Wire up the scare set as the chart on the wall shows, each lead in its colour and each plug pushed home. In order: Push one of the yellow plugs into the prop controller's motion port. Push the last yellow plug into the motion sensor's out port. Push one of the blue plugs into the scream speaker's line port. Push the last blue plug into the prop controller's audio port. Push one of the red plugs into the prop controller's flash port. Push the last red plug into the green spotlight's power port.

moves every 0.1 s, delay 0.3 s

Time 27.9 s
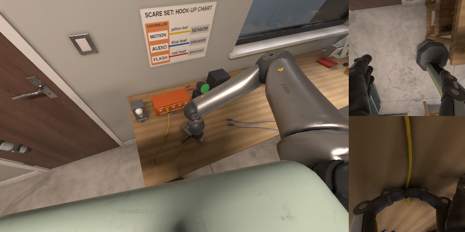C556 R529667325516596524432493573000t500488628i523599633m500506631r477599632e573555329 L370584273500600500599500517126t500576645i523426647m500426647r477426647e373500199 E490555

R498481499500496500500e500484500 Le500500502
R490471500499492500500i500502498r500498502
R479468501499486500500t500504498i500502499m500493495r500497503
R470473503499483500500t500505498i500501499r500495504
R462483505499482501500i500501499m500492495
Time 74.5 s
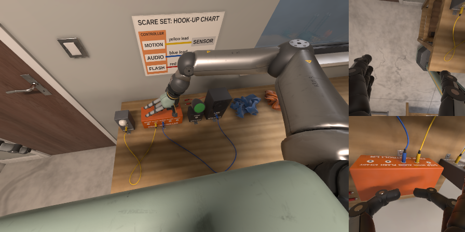C556 R484630347468593515410475464022t500480629i523602629m500519630r477601631e579548328 L371584273501600500599499517126t500576645i523426647m500426647r477426647e374500199 E490555

hold
hold
hold
R504499502500495500500t500497500m500503500
R507498506499490499500t500494500m500506500
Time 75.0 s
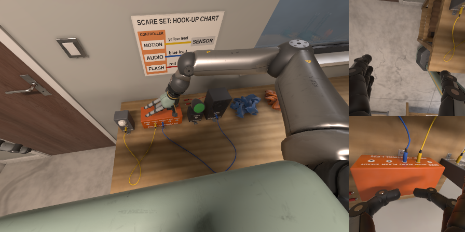C556 R483630347467593515410474464022t500480629i523602629m500519630r477601631e578548327 L370584273500600500599500517126t500576645i523426647m500426647r477426647e373500199 E490555

R510497509499486498500t500492500m500508500
R511496510500483498500
R512496511500481498500m500503500
R512496511500481498500
R511496510500481497500
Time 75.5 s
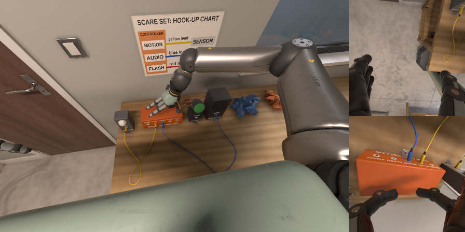C556 R486629350467594508417476450033t500474629i523602629m500525631r477601631e579547327 L370584273500600500599500517126t500576645i523426647m500426647r477426647e373500199 E490555

R511496510500481497500
R511496511500481497500
R512496511500481498500
R512496510500481498500e490487501
R512496511501481497500
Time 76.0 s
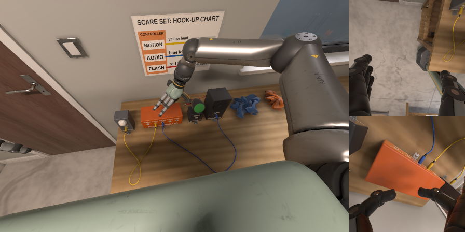C556 R492628356471596497439479424037t500472629i523602629m500527631r477601631e579544327 L370584273500600500599500517126t500576645i523426647m500426647r477426647e373500199 E490555

R511495511501482497500
R511495510501482498500
R512495510501481498500
R512496510502481498500
R512496510502481498500
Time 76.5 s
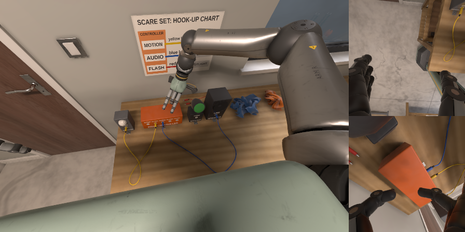C556 R498626362478597488468481407037t500472629i523602629m500527631r477601631e573538327 L370584273500600500599500517126t500576645i523426647m500426647r477426647e373500199 E490555

R512496510502482498500
R512496510502482498500
R512496510502481498500
R511496510502481498500
R511496511502481498500
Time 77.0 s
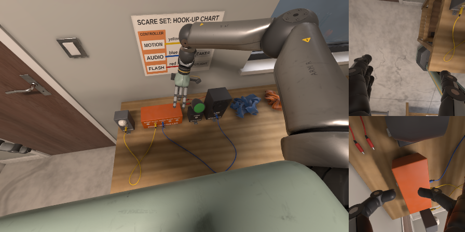C556 R504624368486598485502485401037t500472629i523602629m500527631r477601631e566533328 L370584273500600500599500517126t500576645i523426647m500426647r477426647e373500199 E490555

R511496511503482499500
R511496511503481499500
R512496510503481499500
R512496510503481499500
R512496510502482499500
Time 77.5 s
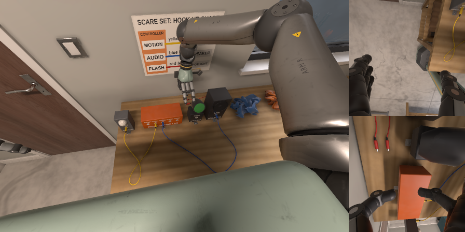C556 R510622374494599485536488407037t500472629i523602629m500527631r477601631e559528327 L370584273500600500599500517126t500576645i523426647m500426647r477426647e373500198 E490555

R512496510502482499500
R512497510503481500500
R512497511503481500500
R512496511503482500500e498503501
R512495511503481500500e501504501
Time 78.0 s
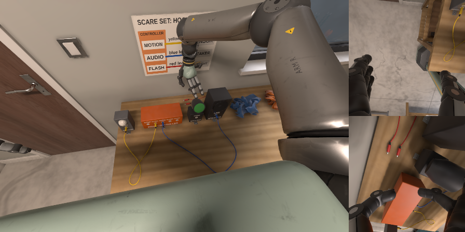C556 R516620380501599488566491426037t500472629i523602629m500527631r477601631e554525326 L370584273500600500599500517126t500576645i523426647m500426647r477426647e373500198 E490555

R512496510503481500500e501502501
R511496510503482501500e500501501
R509496508502486501500e500503501
R507497505501490500500e500503500
R504499502501495500500e499503501
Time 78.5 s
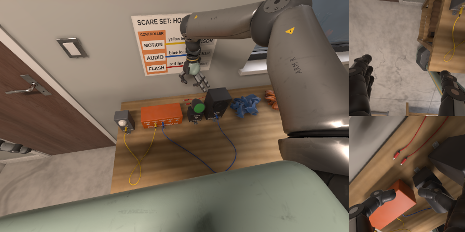C556 R521619387503600494588494453037t500472629i523602629m500527631r477601631e554525326 L370584273500600500599500517126t500576645i523426647m500426647r477426647e373500198 E490555

hold
hold
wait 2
R502499499
R502499498
R502499498
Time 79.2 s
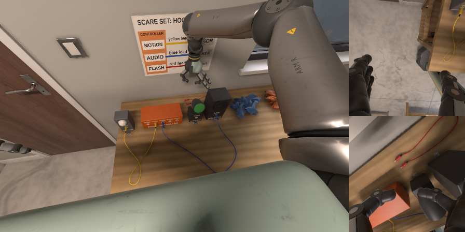C556 R523618389504600496593495464037t500472629i523602629m500527631r477601631e555525326 L370584273500600500599500517126t500576645i523426647m500426647r477426647e373500198 E490555

hold
hold
R503506500500503500500
R504513502500506500500
R504519502500505500500
R503523501
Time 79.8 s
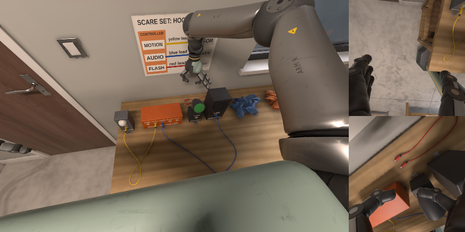C556 R523618389504600496593495464037t500472629i523602629m500527631r477601631e555525326 L370584273500600500599500517126t500576645i523426647m500426647r477426647e373500198 E490555

R501526499
R502529497r500500501e504523505
R503535497r500497504
R506537498
R505544498r500490512
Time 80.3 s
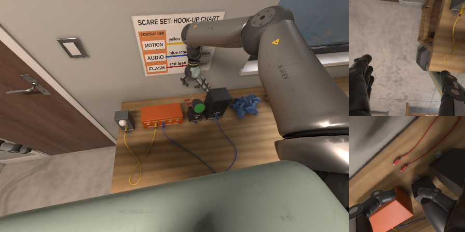C556 R524628390506600495591492459037t500472629i523602629m500527631r477611620e553532329 L371584273501600500599499517126t500576645i523426647m500426647r477426647e374500199 E490555

R506552499r500488514
R502501501500500500500r500486516
R500498502501500503500r500484516 L506497500 B500500499
R505500505504500508500r500486512
Rr500498502
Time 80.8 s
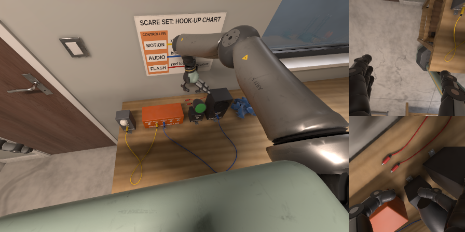C556 R528634386522597486589475462038t500471629i523602629m500527631r477613618e543540329 L371585273501600500599499517126t500576645i523426647m500426647r477426647e375500199 E490555

Rr500504497
R498499500r500503498
R497501502502500503500r500502498
R496502504502501504500r500502498
R494505507504502506500
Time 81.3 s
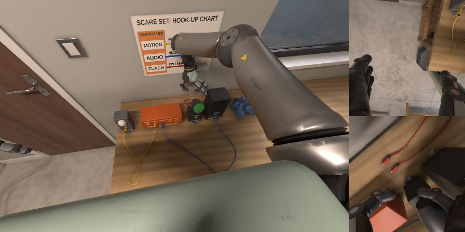C556 R524633387518598488590478462038t500471629i523602629m500527631r477600631e538540329 L370584273500600500599500516126t500576645i523426647m500426647r477426647e372500198 E490555

R491510511505503508500
R493516508505502508500
R496521502504501507500r500503497
R499523499503500506500
R501524498503500505500r500503497e515519503
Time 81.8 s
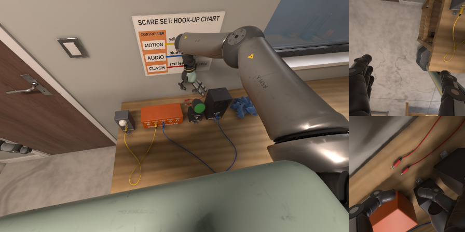C556 R521636392508599494590490458038t500471629i523602629m500527631r477600631e543541329 L371584273500600500599500517126t500576645i523426647m500426647r477426647e373500198 E490555

R502525498e507522502 Le499499503
R503526499
R502526498
R503522498
R506523495
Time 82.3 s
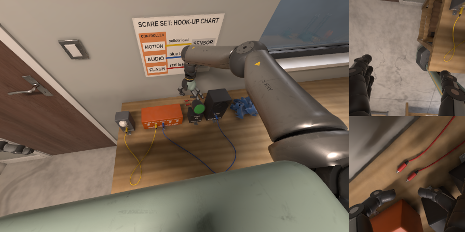C556 R520651392501600498590499457038t500471629i523602629m500527631r477600631e552549331 L370585273501600500599500517126t500576645i523426647m500426647r477426647e372500199 E490555

R508521494
R508517495
R506513497
R503510498
R502508499
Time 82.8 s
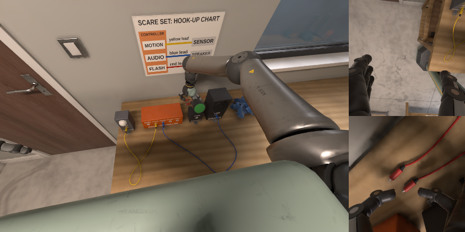C556 R522663391501600498590499457038t500471629i523602629m500527631r477600631e552557331 L370584272500600500599500517126t500576645i523426647m500426647r477426647e373500198 E490555

R502506499
R501504499
hold
hold
R504498498499500499500t500501500
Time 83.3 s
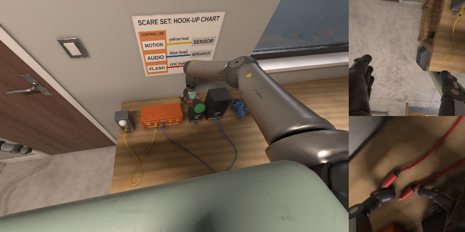C556 R523668390501600498590499457038t500471629i523602629m500527631r477600631e552560330 L370585273500600500599500517126t500576645i523426647m500426647r477426647e373500198 E490555

R506498497499500498500
R505498498
R503499498500500499500
hold
hold
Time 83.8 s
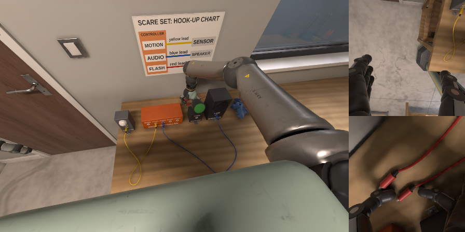C556 R524668390502600497590497458037t500472629i523602629m500527631r477600631e551561330 L370585273500600500599500517126t500576645i523426647m500426647r477426647e373500198 E490555

Rt500501500m500498500r500502498
Rt500505500m500495500
hold
Rm500495500
Rt500503500m500495500r500503497
Rm500495500
